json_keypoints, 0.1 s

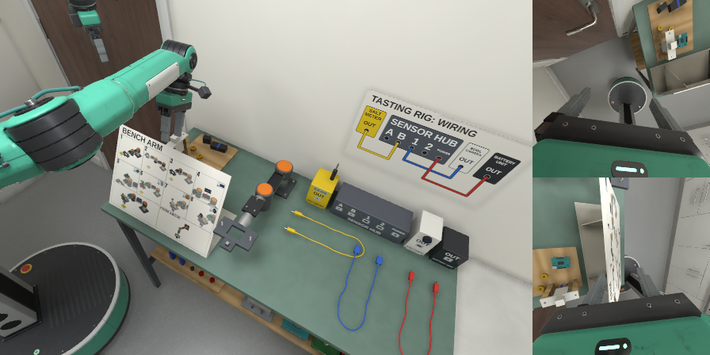R 644 -199 331, -33 -27 -90, -69 -58 43, 58. L 567 193 415, 0 0 -100, 0 -100 0, 110. Base. Camera 493 -828 880, 42 50 -76, 84 -54 10
{"right": {"points": [683.7, -166.8, 439.9, 670.9, -176.7, 314.8, 616.9, -221.7, 348.1]}, "left": {"points": [566.7, 193.1, 535.1, 566.6, 128.2, 415.0, 566.5, 258.2, 415.2]}, "base": [0.0, 0.0, 0.000]}

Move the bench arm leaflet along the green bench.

{"right": {"points": [710.5, -144.3, 416.2, 688.7, -157.9, 292.7, 630.5, -192.2, 331.2]}, "left": {"points": [567.1, 194.4, 534.7, 567.0, 129.4, 414.7, 566.9, 259.4, 414.8]}, "base": [0.0, 0.1, 0.000]}
